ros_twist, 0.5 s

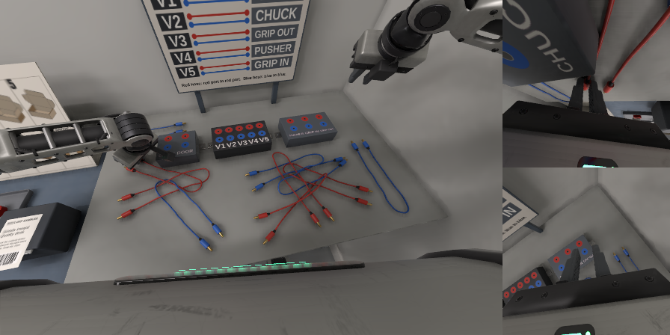R 510 -302 228, 55 -15 -82, -26 -97 0, 24. L 450 342 17, 25 49 -83, -89 46 0, 11. Base. Head -3 57. Camera 110 -4 460, 54 -3 -84, -6 -100 0

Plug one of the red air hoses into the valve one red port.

right_twist: {linear: {x: 0.000, y: 0.000, z: 0.000}, angular: {x: 0.00, y: 0.00, z: 0.00}}
right_gripper: {position: 0.024}
left_twist: {linear: {x: 0.005, y: -0.012, z: 0.100}, angular: {x: -0.03, y: 0.02, z: -0.50}}
left_gripper: {position: 0.000}
cmd_vel: {linear: {x: 0.000, y: 0.000}, angular: {z: 0.000}}
head: {pan: 0.00, tilt: 0.00}
